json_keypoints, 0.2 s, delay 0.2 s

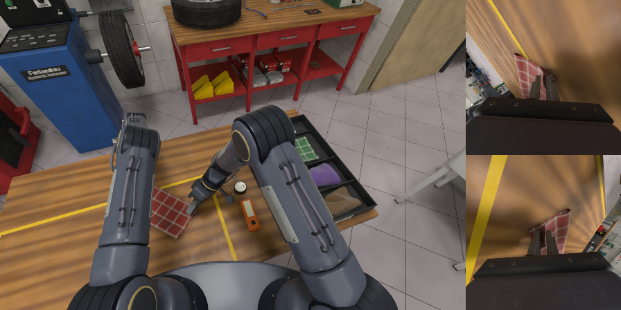R 367 148 28, -37 54 -75, -68 39 62, 11. L 492 358 28, -67 0 -75, 69 -39 -61, 11. Base. Head 0 52. Camera 49 2 757, 61 0 -79, 0 -100 0
{"right": {"points": [411.5, 83.5, 118.5, 377.5, 142.4, 18.4, 356.3, 154.4, 37.5]}, "left": {"points": [572.1, 358.7, 117.3, 502.9, 352.3, 18.2, 481.6, 364.3, 37.2]}, "base": [0.0, 0.0, 0.000], "head": [0.001, 0.909]}

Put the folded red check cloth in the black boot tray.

{"right": {"points": [418.9, 62.5, 134.4, 386.1, 121.0, 33.5, 362.5, 133.6, 54.1]}, "left": {"points": [590.9, 362.5, 132.8, 524.2, 356.5, 31.7, 500.2, 370.7, 52.7]}}
